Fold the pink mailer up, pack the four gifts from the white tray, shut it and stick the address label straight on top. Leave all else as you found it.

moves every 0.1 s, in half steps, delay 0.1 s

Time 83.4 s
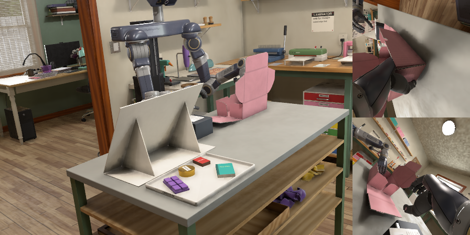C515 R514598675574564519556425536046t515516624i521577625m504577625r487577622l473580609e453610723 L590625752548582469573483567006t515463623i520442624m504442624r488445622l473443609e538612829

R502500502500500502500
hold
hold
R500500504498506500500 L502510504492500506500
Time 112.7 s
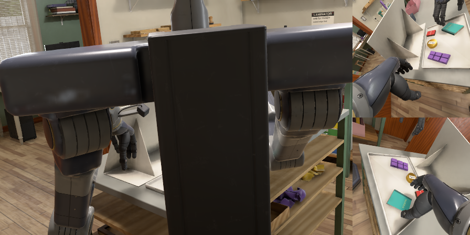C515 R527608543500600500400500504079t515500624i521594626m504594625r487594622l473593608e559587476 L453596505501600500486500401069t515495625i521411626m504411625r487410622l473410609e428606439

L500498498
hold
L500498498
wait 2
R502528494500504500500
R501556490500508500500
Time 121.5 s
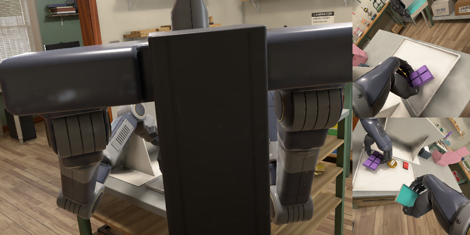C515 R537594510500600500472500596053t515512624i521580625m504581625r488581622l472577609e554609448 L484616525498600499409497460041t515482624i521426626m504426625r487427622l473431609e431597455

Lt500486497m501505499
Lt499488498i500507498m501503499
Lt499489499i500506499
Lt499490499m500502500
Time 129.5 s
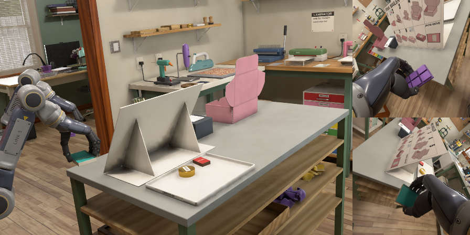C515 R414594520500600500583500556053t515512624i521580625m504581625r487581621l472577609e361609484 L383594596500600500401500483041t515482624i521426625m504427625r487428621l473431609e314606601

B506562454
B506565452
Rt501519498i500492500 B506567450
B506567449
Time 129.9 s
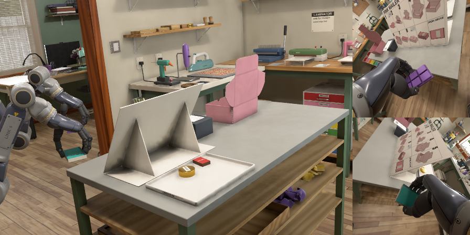C515 R405594531500600500590500543053t515512624i521580625m504581625r487581621l472577609e349609502 L386594610500600500400500498041t515482624i521426625m504427625r487428621l473431609e319606624

B507567449
B507567450
B506565451
B505563453
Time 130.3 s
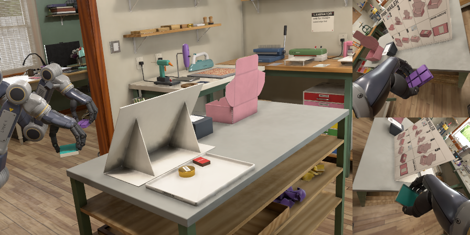C515 R398594542500600500596500528053t516512624i521580626m504581625r487581621l472577609e338609523 L392594624500600499401500514041t515482624i521426625m504427625r487428621l473431609e328606648

Rt499518498i500491499 B505560455
B505556458
B505551462
B504546465
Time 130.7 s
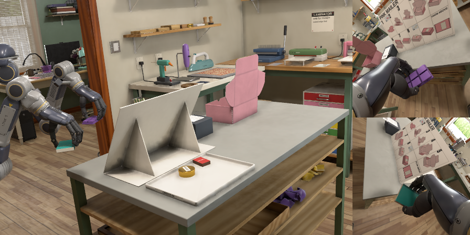C515 R393594553500600500599500515053t516512625i521580626m504581625r487581621l472577609e331609542 L399594635500600499404500527041t515482624i521426625m504427625r487428621l473431609e339606668

B503540469
B502534475
B502527480
B501520485
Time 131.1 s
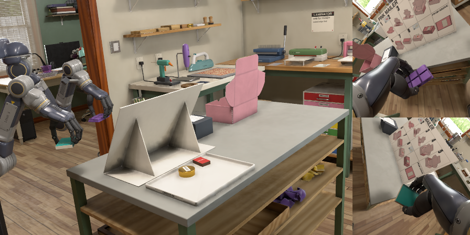C515 R392594561500600500600500506053t515512625i521580626m504581625r487581621l472577609e328609556 L404595642500600499406500535041t515482624i521426625m504427625r487428621l473431609e348606681

B501512491
B500505496
Lt499488498m501505498r501501500 B501505498
B503511496
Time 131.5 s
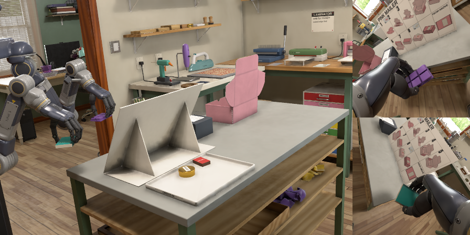C515 R391594562500600500600500503053t515512625i521580626m504581625r487581621l472577609e327609561 L406595643500600499407500538041t515482624i521426625m504427625r487428621l473431609e351606685

B505519493
B508528490
Rt498519497 Lt499487498 B510536488
Li500506500 B512543485
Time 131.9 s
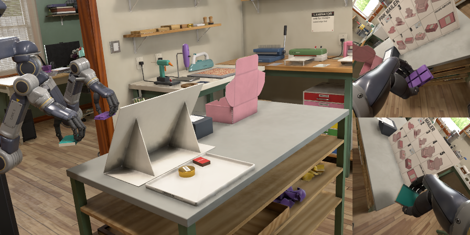C515 R394594569500600500600500501053t515512625i521580626m504581625r487581621l472577609e330609568 L410594649500600500408500540041t514482624i521426625m504427625r487428621l473431609e356606691

Lt500487498 B514548482
B516553480
B517558479
Lt500489499i500504499 B517561478
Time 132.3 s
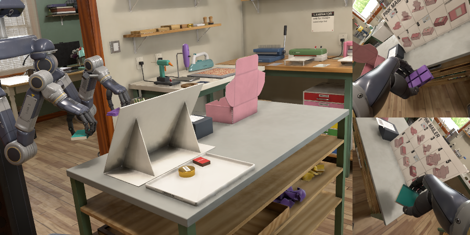C515 R401594584500600500600500495053t514512624i521580626m504581625r487581621l472577609e337609585 L422594663500600500411500545041t514482624i521426626m504427625r487428621l473431609e369606707

Lt500490499 B518563477
Lt500491499m500504499 B519565477
Li500503499 B519566477
Lt501491499r500501500 B519564477
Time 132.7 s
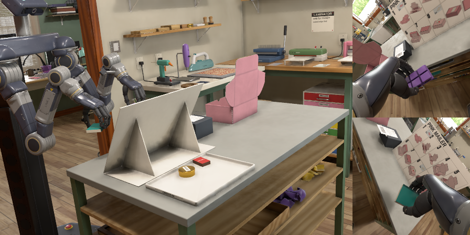C515 R412594602500600500599500488053t514512624i521580626m504581625r487581621l472577609e347609608 L439594680500600499414500551041t514483625i521426626m504427625r487428621l473431609e389606727

B518562477
Rt500518498 Lt501489498i500504500 B517559478
Lt500488498i500505500 B516555480
B515550482
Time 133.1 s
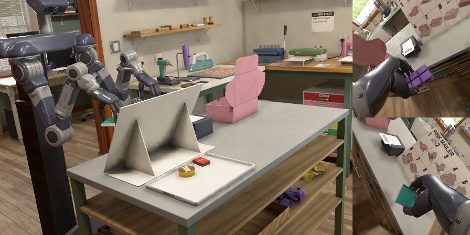C515 R423594620500600500598500481053t514512624i521580626m504581625r487581621l472577609e359609630 L455595695500600499418500557041t515482625i521426626m504427625r487428621l473431609e409606746

Lt500489498m500505499r500502500 B513544484
Lt500490499 B510537486
Lt500491499i500505499 B508530489
Li500504499m500504499 B506522492
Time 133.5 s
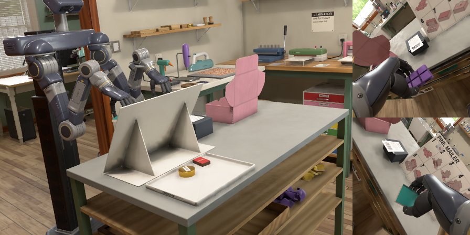C515 R432594631500600500597500476053t514512625i521580626m504581625r487581621l472577609e369609645 L468595704499600499421500561041t515482625i521426626m504427625r487428622l473431609e424606758

Lt500492499 B504514495
Li500503500m500503499 B502507498
B501505499
Rt501519497 Lt500491499 B502510497
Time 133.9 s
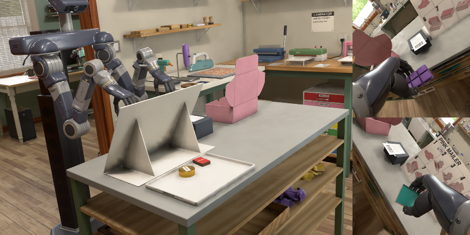C515 R434594634500600500597500475053t514512625i521580626m504581625r487581621l472577609e372609650 L471594707500600499422500562041t515483625i521426626m504427625r487428622l473431609e430606762

B504519495
B505527493
Lt500493499i500503499 B507535491
B509542490
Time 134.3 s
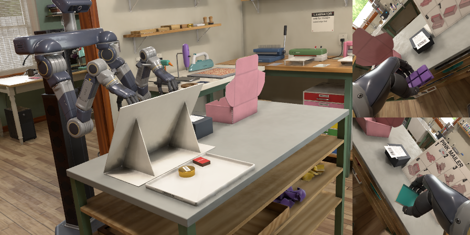C515 R438594639500600500596500473053t515512624i521580626m504581625r487581621l472577609e376609656 L476594712500600500423500564041t515483625i521426626m504427625r487428622l473431609e435606767

Lt500494499 B510548488
Lt500491499 B511553486
Lt500489498i500504499 B512557485
Lt501487498i500505499m500504499 B513561484
